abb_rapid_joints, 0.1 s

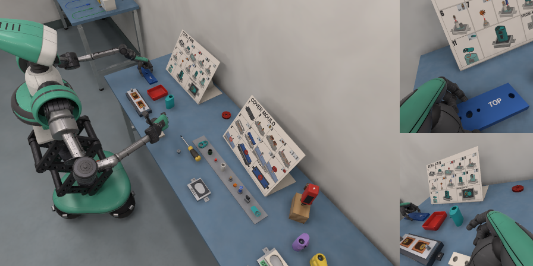R joints -8 69 3 108 121 -42 1, 455 -255 127, -8 82 -56, 100 10 1, 52, tips 15 1 125, 15 92 125, 6 44 74, -10 40 66, -22 39 60. L joints 38 38 -27 78 56 -54 18, 621 255 16, 1 -37 -93, -100 -1 0, 35, tips 15 -10 124, 15 -77 125, 6 -43 69, -10 -40 61, -20 -39 54. Torso joints 254. Base. Camera 127 -1240 1237, 34 54 -77, 86 -52 1
T_ROB_R: MoveAbsJ [-8.1,68.6,3.2,107.8,121.4,-41.9,1.4], vmax, fine, tool0;
T_ROB_R: g_MoveTo 51.6;
T_ROB_R: Set_thumb [15.3,1.3,124.5];
T_ROB_R: Set_index [15.1,92.2,125.4];
T_ROB_R: Set_middle [6.4,43.8,74.2];
T_ROB_R: Set_ring [-9.7,40.4,66.2];
T_ROB_R: Set_little [-21.6,39.5,59.6];
T_ROB_L: MoveAbsJ [38.3,38.4,-27.2,78.0,55.8,-53.8,18.0], vmax, fine, tool0;
T_ROB_L: g_MoveTo 35.1;
T_ROB_L: Set_thumb [14.9,-10.3,124.4];
T_ROB_L: Set_index [14.8,-77.4,125.2];
T_ROB_L: Set_middle [6.4,-43.3,68.5];
T_ROB_L: Set_ring [-9.6,-40.3,60.6];
T_ROB_L: Set_little [-20.5,-39.0,54.3];
Set_torso [254.0];
Set_base [0.0,0.0,0.0];

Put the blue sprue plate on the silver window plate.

T_ROB_R: MoveAbsJ [-8.2,68.6,3.3,107.8,121.5,-41.9,1.5], vmax, fine, tool0;
T_ROB_R: g_MoveTo 51.8;
T_ROB_R: Set_thumb [15.4,1.4,124.5];
T_ROB_R: Set_index [14.4,91.5,125.3];
T_ROB_R: Set_middle [6.4,43.8,74.3];
T_ROB_R: Set_ring [-9.7,40.4,66.3];
T_ROB_R: Set_little [-21.2,39.4,58.9];
T_ROB_L: MoveAbsJ [38.4,38.8,-27.0,78.8,55.7,-54.4,18.5], vmax, fine, tool0;
T_ROB_L: g_MoveTo 20.1;
T_ROB_L: Set_thumb [16.0,-32.0,121.5];
T_ROB_L: Set_index [17.0,-56.0,120.8];
T_ROB_L: Set_middle [6.4,-43.3,66.1];
T_ROB_L: Set_ring [-9.7,-40.8,57.9];
T_ROB_L: Set_little [-20.5,-39.5,52.8];
Set_base [-0.1,0.1,0.0];
